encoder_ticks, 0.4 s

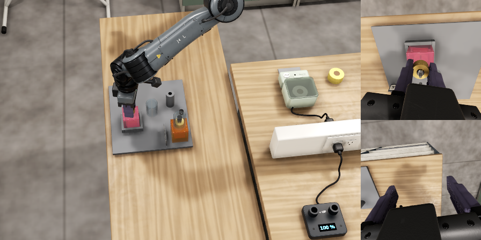R joints 16 -9 -32 81 6 -99 27, 463 17 260, 0 0 -100, 0 -100 0, 94. L joints 12 32 -9 56 -57 -49 33, 415 442 93, 0 0 -100, -32 -95 0, 29. Torso joints 772. Base. Camera 491 1451 1474, -13 -56 -82, -98 21 1
2230,1943,1681,2966,2119,921,2358,94,2186,2410,1950,2686,1401,1486,2429,29,772,0,0,2048

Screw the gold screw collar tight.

2231,1944,1681,2966,2119,920,2357,94,2253,2489,1730,2681,1391,1622,1963,0,772,0,0,2048
